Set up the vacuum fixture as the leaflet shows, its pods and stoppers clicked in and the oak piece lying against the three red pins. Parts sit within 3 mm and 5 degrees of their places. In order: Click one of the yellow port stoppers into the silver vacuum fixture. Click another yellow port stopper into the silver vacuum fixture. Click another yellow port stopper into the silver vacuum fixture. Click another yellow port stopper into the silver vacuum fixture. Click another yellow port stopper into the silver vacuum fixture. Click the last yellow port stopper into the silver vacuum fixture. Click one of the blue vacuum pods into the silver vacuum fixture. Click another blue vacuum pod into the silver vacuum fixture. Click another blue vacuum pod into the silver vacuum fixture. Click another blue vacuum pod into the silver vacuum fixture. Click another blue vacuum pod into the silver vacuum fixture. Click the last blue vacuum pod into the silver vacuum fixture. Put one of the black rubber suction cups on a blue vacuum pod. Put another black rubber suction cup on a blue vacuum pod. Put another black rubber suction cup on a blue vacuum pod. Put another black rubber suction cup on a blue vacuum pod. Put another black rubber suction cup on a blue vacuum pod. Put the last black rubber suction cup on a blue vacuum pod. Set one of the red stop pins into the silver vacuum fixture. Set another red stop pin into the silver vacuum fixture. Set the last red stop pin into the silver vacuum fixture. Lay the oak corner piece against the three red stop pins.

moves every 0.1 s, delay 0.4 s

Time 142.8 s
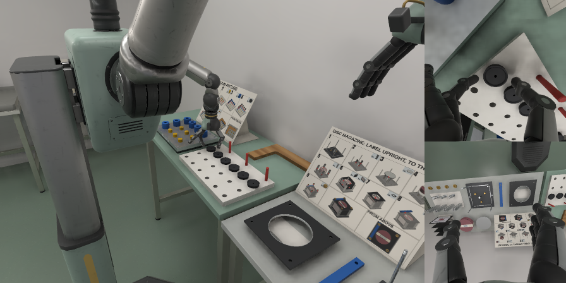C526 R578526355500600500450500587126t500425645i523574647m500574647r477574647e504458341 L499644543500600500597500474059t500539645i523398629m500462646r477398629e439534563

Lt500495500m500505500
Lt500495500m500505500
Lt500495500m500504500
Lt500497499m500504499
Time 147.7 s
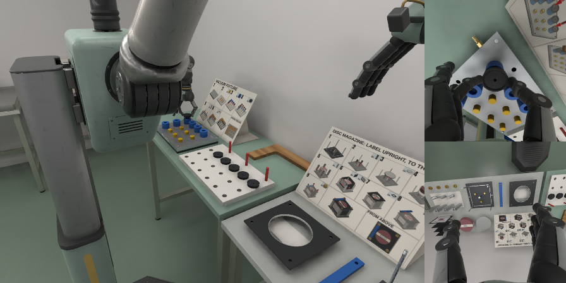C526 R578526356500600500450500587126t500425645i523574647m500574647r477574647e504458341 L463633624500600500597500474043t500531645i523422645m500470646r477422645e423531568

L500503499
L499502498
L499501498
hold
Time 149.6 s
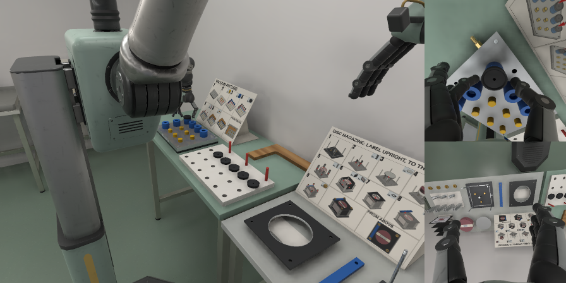C526 R578526356500600500450500587126t500425645i523574647m500574647r477574647e504458341 L463634624500600500597500474058t500538645i523412640m500463646r477413641e423532567

L521499452
L521502452i500499499r500499499
L521504452r500498498
L522505452
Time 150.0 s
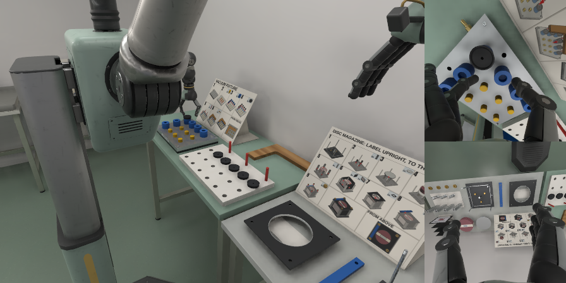C526 R578526356500600500450500587126t500425645i523574647m500574647r477574647e504458341 L468628614500600500597500474060t500539645i523400631m500462646r477400631e417527568

L522506452e515499499
L522506452
L521505452r500497497
L520506453
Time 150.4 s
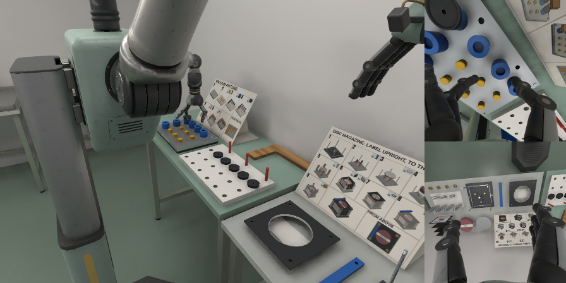C526 R578526355500600500450500587126t500425645i523574647m500574647r477574647e504458341 L478629591500600501597500474060t500540645i523398629m500462646r477399631e414527568

L522506452
L521506452
L521505453
L521506453
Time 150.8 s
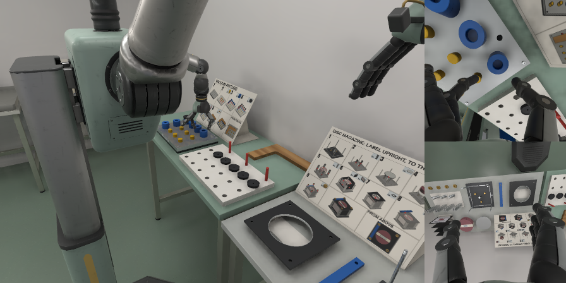C526 R578526355500600500450500587126t500425645i523574647m500574647r477574647e504458341 L488632571500600500597500474060t500540645i523398629m500462646r477399631e421527568

L521506454e535504489
L521506454
L517505461
L513505468
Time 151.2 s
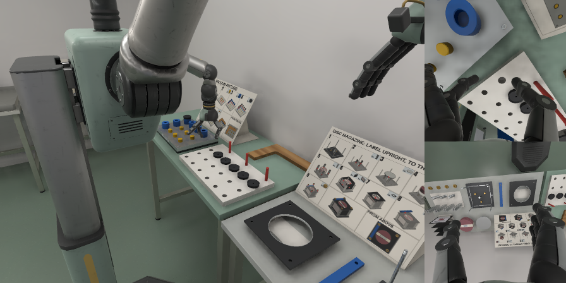C526 R578526355500600500450500587126t500425645i523574647m500574647r477574647e504458341 L498635550500600500597500474060t500540645i523398629m500462646r477399631e432530566

L508507480
L503508489
L500505496
hold
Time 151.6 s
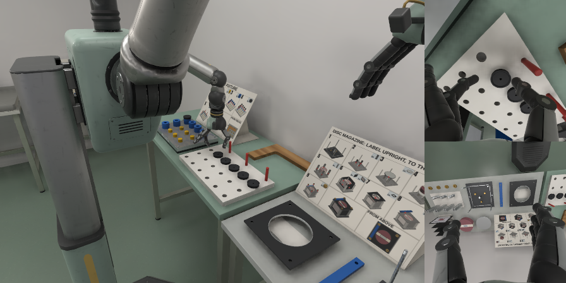C526 R578526355500600500450500587126t500425645i523574647m500574647r477574647e504458341 L506638532500600500597500474060t500540645i523398629m500462646r477399631e446532561

hold
hold
hold
hold
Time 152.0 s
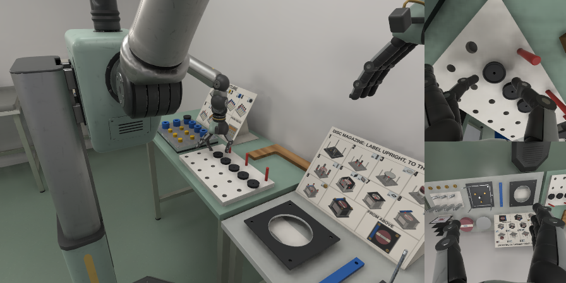C526 R578526355500600500450500587126t500425645i523574647m500574647r477574647e504458341 L508641527500600500597500474060t500540645i523398629m500462646r477399631e451535558

L498500501
L498500502
hold
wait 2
L498506501
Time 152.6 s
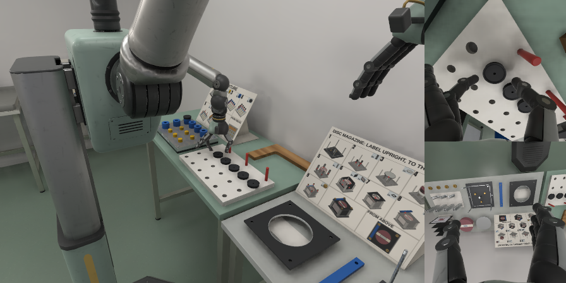C526 R578526355500600500450500587126t500425645i523574647m500574647r477574647e504458341 L508641527500600500597500474060t500540645i523398629m500462646r477399631e450535558

L497512501
L497512501
L499508501t500498500m500502500r500498498
L499504500t500495500m500505500
L499501500
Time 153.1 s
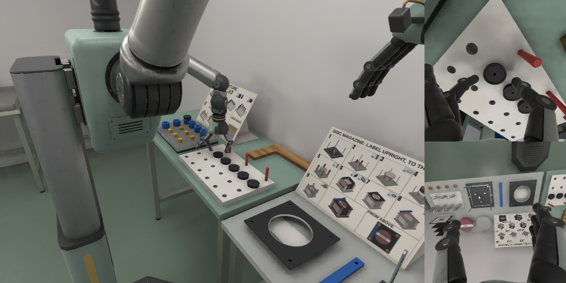C526 R578526355500600500450500587126t500425645i523574647m500574647r477574647e504458341 L508642528500600500597500474060t500540645i523398629m500462646r477399631e450535558

L499500500t500495500m500505500
Lt500495500m500505500
Lt500495500
Lt500495500m500505500
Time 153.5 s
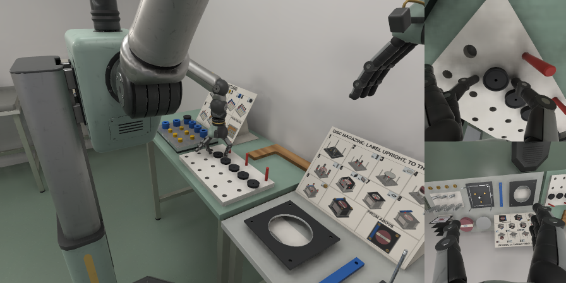C526 R578526355500600500450500587126t500425645i523574647m500574647r477574647e504458341 L508646528500600500597500474057t500538645i523398629m500464646r477400631e451538558

Lt500498500m500503500
L499498500t500493499i500504503m500512498r500500499
L499493500t500487497i500506505m500521494r500503502
L498486501t500485496i500506505m500523493r500505504
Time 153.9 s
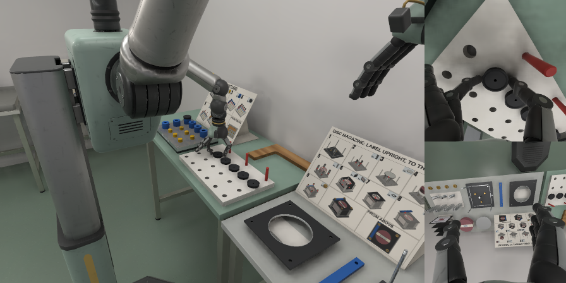C526 R578526355500600500450500587126t500425645i523574647m500574647r477574647e504458341 L508646528500600500597500474047t500533645i523398629m500469646r477400632e451538558

L496478506t500483496i500506505m500523493r500505504
L493473513i500506505r500503502
L487475526i500507505m500523493r500502502
L482479538i500507504r500502501
L478484545i500507504r500502501e470487513
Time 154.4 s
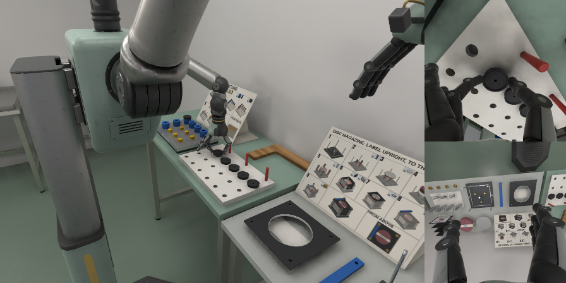C526 R578526355500600500450500587126t500425645i523574647m500574647r477574647e504458341 L507642528500600500597500474043t500532645i523403634m500471646r477407637e450536558

L477488547i500507504e469489510
L477492548i500507504e471493508
L477495547i500507503
L478496546
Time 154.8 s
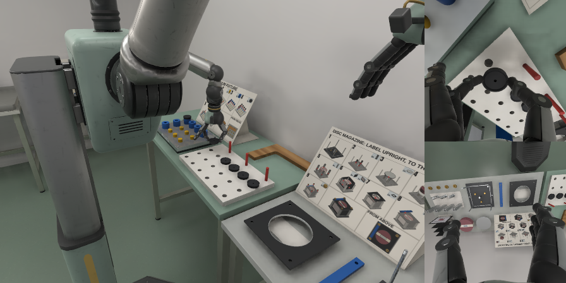C526 R578526355500600500450500587126t500425645i523574647m500574647r477574647e504458341 L503633539500600500597500474042t500531645i523411639m500471646r477410639e440530563

L477498547i500504502
L478498547
L478498547
L478497548
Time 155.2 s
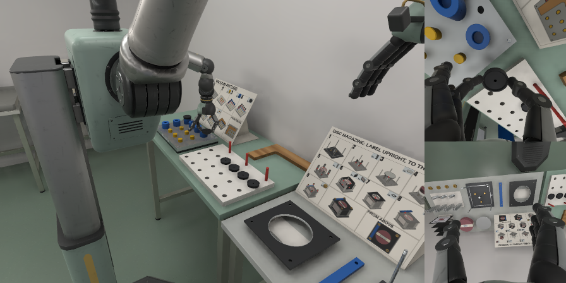C526 R578526355500600500450500587126t500425645i523574647m500574647r477574647e504458341 L494629559500600500597500474042t500531645i523419644m500471646r477416643e427527567

L478497547
L479497545e499497500
Re502500503 L480497541
L484499535
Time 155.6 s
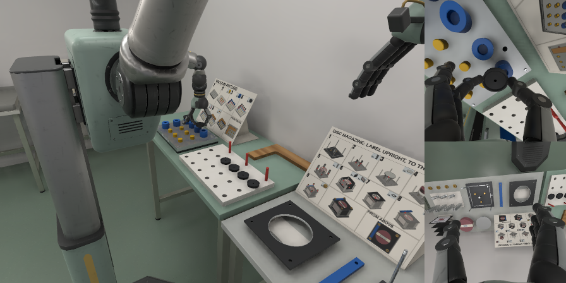C526 R578526355500600500450500587126t500425645i523574647m500574647r477574647e504458341 L484629580500600500597500474042t500531645i523422645m500471646r477416643e418527568

L486503527
L492505517
L495507508
L498504502
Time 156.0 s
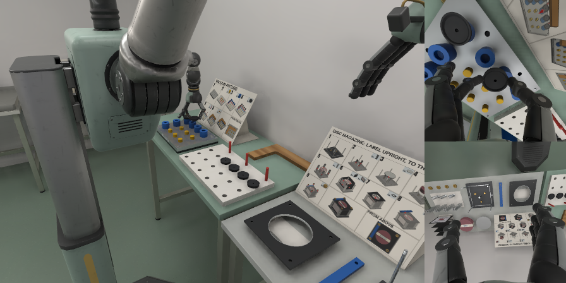C526 R578526355500600500450500587126t500425645i523574647m500574647r477574647e504458341 L474628602500600499597500474042t500531645i523423646m500471646r477416643e415526568

hold
hold
L499499499
hold
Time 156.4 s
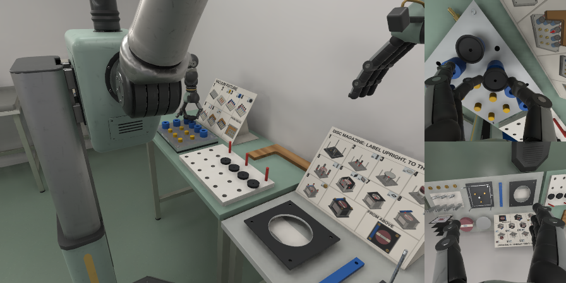C526 R578526356500600500450500587126t500425645i523574647m500574647r477574647e504458341 L471631609500600500597500474042t500531645i523423646m500471646r477416643e417528568

hold
hold
L500499498
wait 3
L499500499
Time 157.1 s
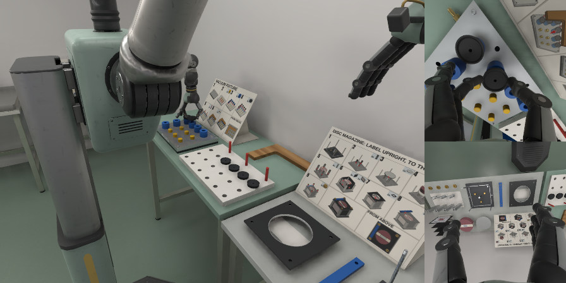C526 R578526356500600500450500587126t500425645i523574647m500574647r477574647e504458341 L471631609500600500597500474042t500531645i523423646m500471646r477416643e417528568

L499501499
L499502499
L499502499
L499503499
L499503499
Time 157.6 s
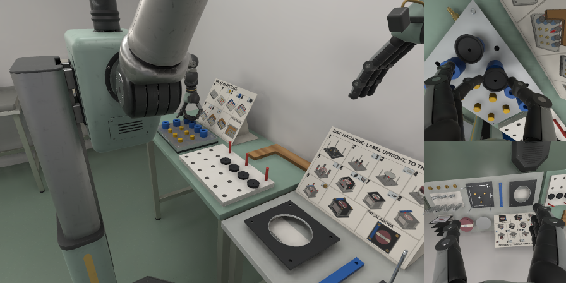C526 R578526356500600500450500587126t500425645i523574647m500574647r477574647e504458341 L472631609500600500597500474042t500531645i523423646m500471646r477416643e417528568

L499503499
L499503499
L499503498
L499504498
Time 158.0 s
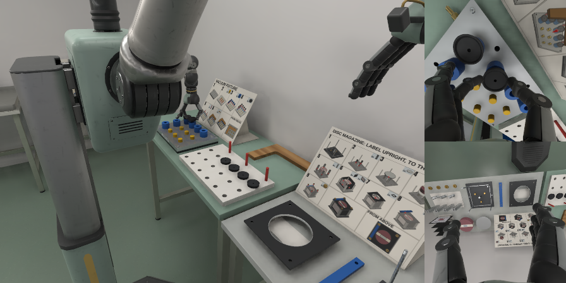C526 R578526356500600500450500587126t500425645i523574647m500574647r477574647e504458341 L471632609500600500597500474042t500531645i523423646m500471646r477416643e418529568

L499504499
L499504499
hold
hold
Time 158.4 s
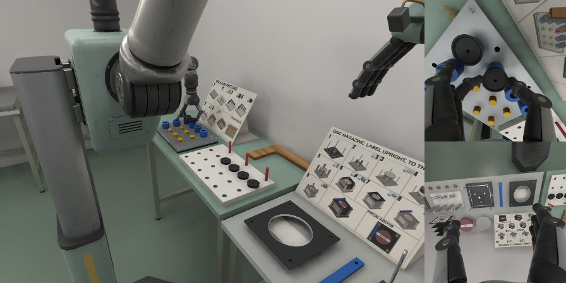C526 R578526355500600500450500587126t500425645i523574647m500574647r477574647e504458341 L471634609500600500597500474042t500531645i523423646m500471646r477416643e418530568

hold
hold
Lt500492498m500512497r500498499
Lt500501500m500501500r500499500
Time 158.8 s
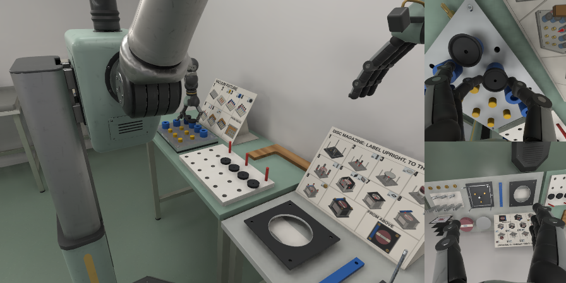C526 R578526355500600500450500587126t500425645i523574647m500574647r477574647e504458341 L472635609500600500597500474042t500531645i523423646m500471646r477416643e418530568

Lm500499500
L498500500t500501500
Lt500501500r500501500
Lt500501500i500498499m500499500r500499500
Lt500505500i500494497m500495500r500497498
L499498499t500508500i500486492m500493500r500489493
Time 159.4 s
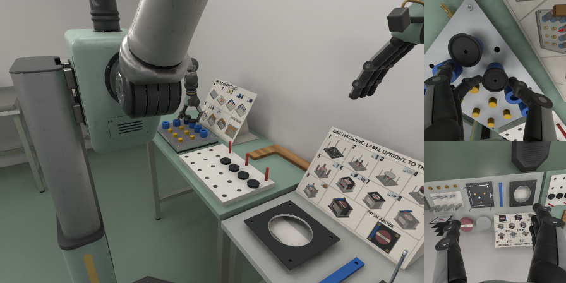C526 R578526355500600500450500587126t500425645i523574647m500574647r477574647e504458342 L472635609500600500597500474046t500533645i523423646m500469646r477416643e418531568

L500492499i500484491r500488492
L501485497t500503500i500485490r500490493
L505482487i500488491r500494495e498489500
Re502500502 L510483475r500495496e498488500
L516488463i500495496
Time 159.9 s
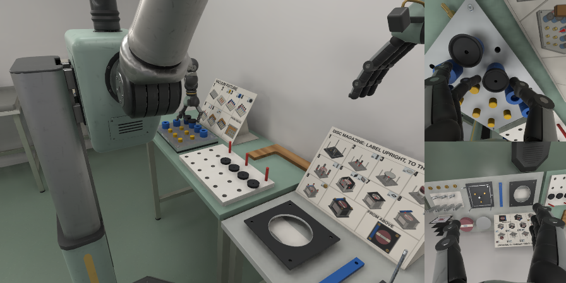C526 R578526355500600500450500587126t500425645i523574647m500574647r477574647e504458341 L471635609500600500597500474054t500537645i523417643m500465646r477412641e418531568

L519494455500500501500
L523496452i500499499r500496496
L522502451
L521504453
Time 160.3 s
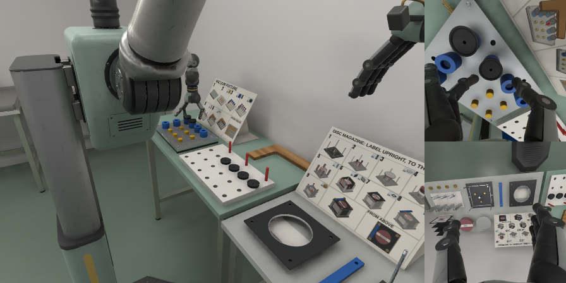C526 R578526356500600500450500587126t500425645i523574647m500574647r477574647e504457341 L474629604501600500597500474060t500540645i523400632m500462646r477403634e416526568

L521505453i500498498r500497498
L520505453i500497497r500498498
L521505453r500496497
L522505452r500498498e529502494
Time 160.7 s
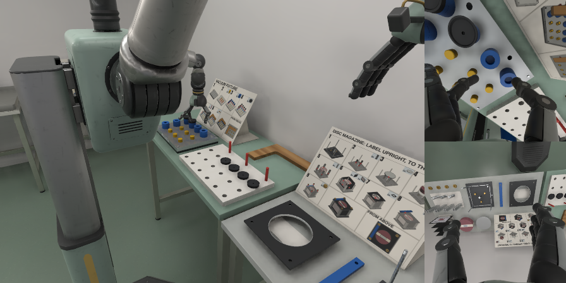C526 R578526355500600500450500587126t500425645i523574647m500574647r477574647e504458342 L482628587500600501597501474060t500540645i523398630m500462646r477400631e418526568

L521505453e530502493
L522505451e533504491
L521506453r500497497e534507489
L522505453e536506487
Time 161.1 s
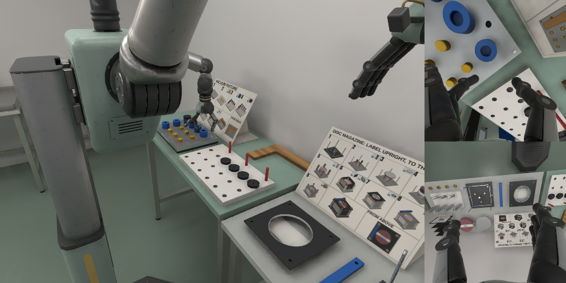C526 R578526355500600500450500587126t500425645i523574647m500574647r477574647e504458342 L491630566499600500597501474060t500540645i523400631m500462646r477399631e426528567

Re503500500 L520506453
L521505453
L521505455r500497497
L516509462
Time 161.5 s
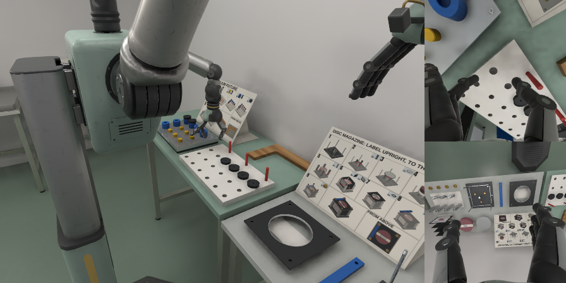C526 R578526355500600500450500587126t500425645i523574647m500574647r477574647e504458342 L503633543499600500597501474060t500540645i523400631m500462646r477400632e440529563

L513508470
L508510481
L503510491
L500506498
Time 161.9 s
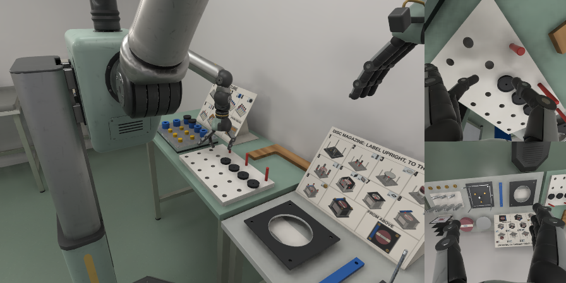C526 R578526355500600500450500587126t500425645i523574647m500574647r477574647e504458341 L512636522499600500597501474060t500540645i523400631m500462646r477399631e456532556

hold
hold
hold
hold
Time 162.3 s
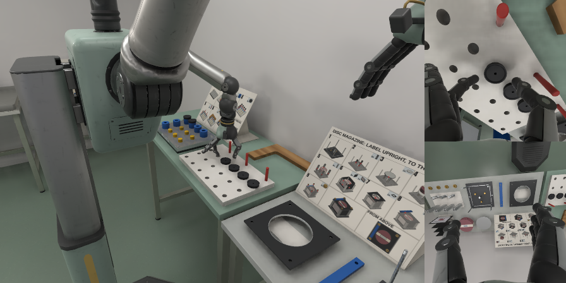C526 R578526355500600500450500587126t500425645i523574647m500574647r477574647e504458341 L517640513499600500597501474060t500540645i523400631m500462646r477400631e463536550

hold
L498499501
L498499502
hold
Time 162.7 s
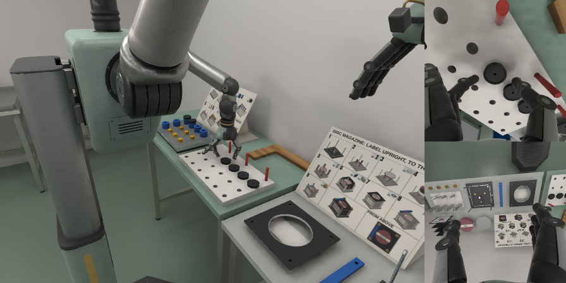C526 R578526355500600500450500587126t500425645i523574647m500574647r477574647e504458341 L517641513499600500597501474060t500540645i523400631m500462646r477400631e463536550

hold
hold
L498506500
L498512500
L498512500
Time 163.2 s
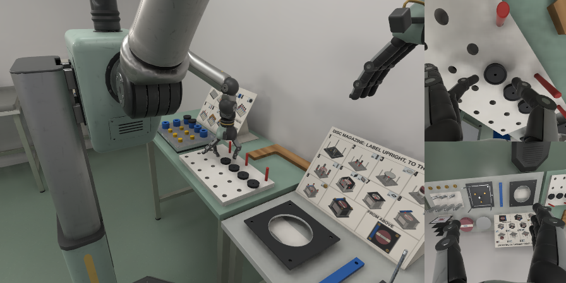C526 R578526355500600500450500587126t500425645i523574647m500574647r477574647e504458341 L517641513500600500597500474060t500540645i523400631m500462646r477400631e463536550

L499508500500500499500t500498500i500498498m500502500r500498498
L499505500t500495500m500505500
hold
Lt500495500m500505500
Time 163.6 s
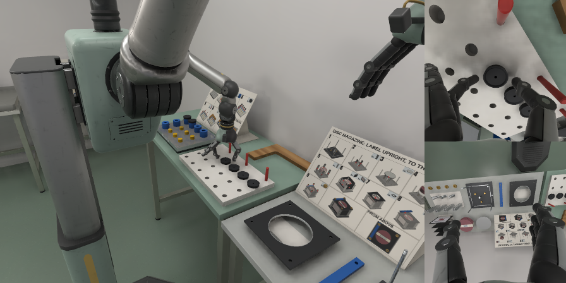C526 R578526355500600500450500587126t500425645i523574647m500574647r477574647e504458341 L516644513499600500597501474060t500540645i523400631m500462646r477400631e463538550

Lt500495500i500497497m500505500
Lt500495500m500505500
Lt500495500m500505500
Lt500498500
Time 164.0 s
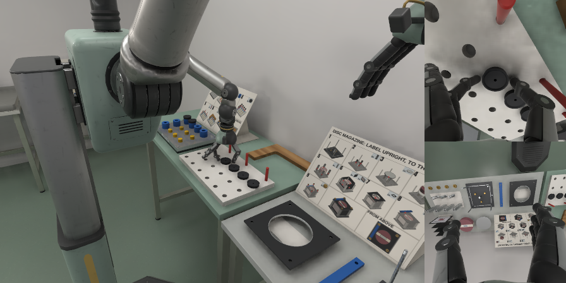C526 R578526355500600500450500587126t500425645i523574647m500574647r477574647e504458341 L516646513500600500597500474053t500537645i523401632m500466646r477400632e463539550

Lt500492498i500499499m500512497r500499499
L498494501t500487497i500502502m500521494r500503502
L498486502t500485496i500505504m500523493r500506504
L496479506t500484496i500506504m500524493r500506504
L493476513i500506504m500523493r500503502
L487480527i500506504r500501500
L480488539i500507504r500499499
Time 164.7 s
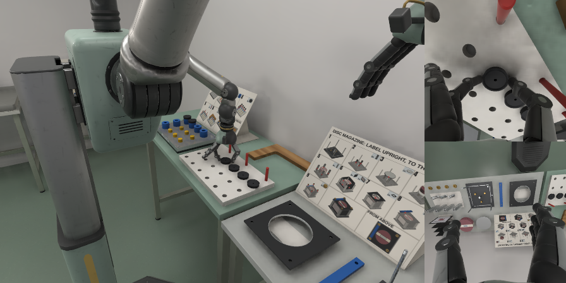C526 R578526355500600500450500587126t500425645i523574647m500574647r477574647e504458341 L516645513500600500597500474044t500532645i523403634m500470646r477402634e463539550

L476492547
L476493548i500505503
L477492548i500505503
L477492547
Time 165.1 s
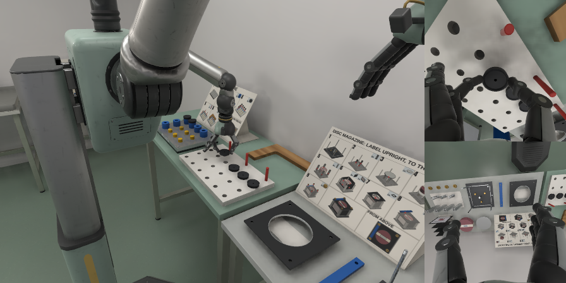C526 R578526355500600500450500587126t500425645i523574647m500574647r477574647e504458341 L514636519500600500597500474043t500532645i523410639m500471646r477413641e457533555

L477492547e470492510
L478492547e473492508
L478493546e476494506
Re502500503 L478493547
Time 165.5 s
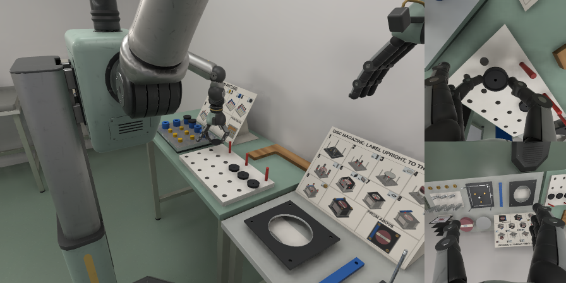C526 R578526355500600500450500587126t500425645i523574647m500574647r477574647e504458341 L504633540500600500597500474043t500532645i523416643m500471646r477416643e441530563

L478493546
L477494547
L479494545
L480496543e492496501
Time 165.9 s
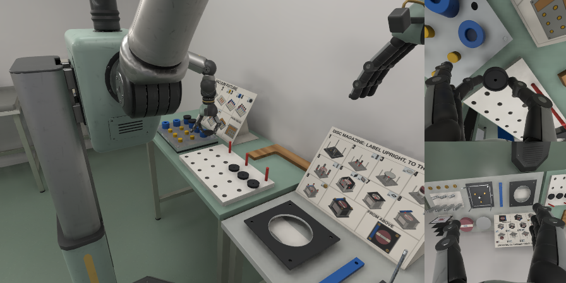C526 R578526355500600500450500587126t500425645i523574647m500574647r477574647e504458341 L495630560500600500597500474043t500532645i523419644m500471646r477416643e428527567

L484500535
L487503526
L491507516501500501500
L496508507
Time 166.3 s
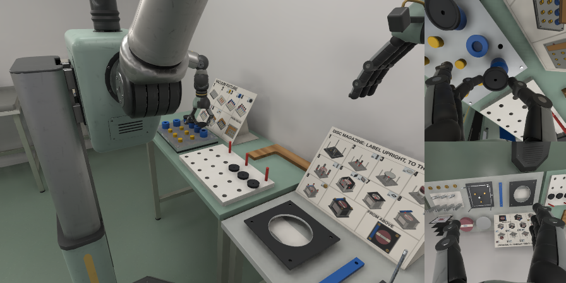C526 R578526355500600500450500587126t500425645i523574647m500574647r477574647e504458342 L486628581500600500597500474043t500532645i523419644m500471646r477416643e419527568

L499505501
hold
L499499499
hold
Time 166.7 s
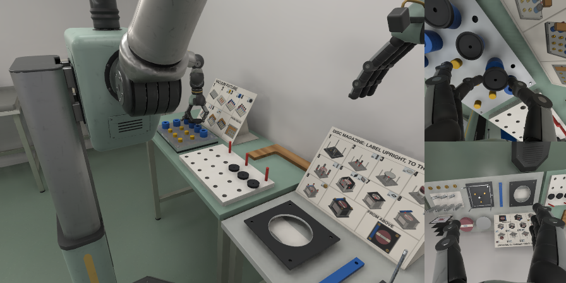C526 R578526355500600500450500587126t500425645i523574647m500574647r477574647e504458341 L480629593500600500597500474043t500532645i523419644m500471646r477416643e418526568

hold
hold
hold
L500499498
hold
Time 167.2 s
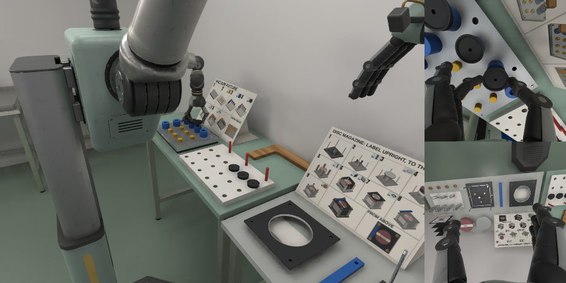C526 R578526355500600500450500587126t500425645i523574647m500574647r477574647e504458341 L480631594500600500597501474043t500532645i523419644m500471646r477416643e418527568

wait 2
L499500500
L499501500
L499502499
L499503499
L499503499
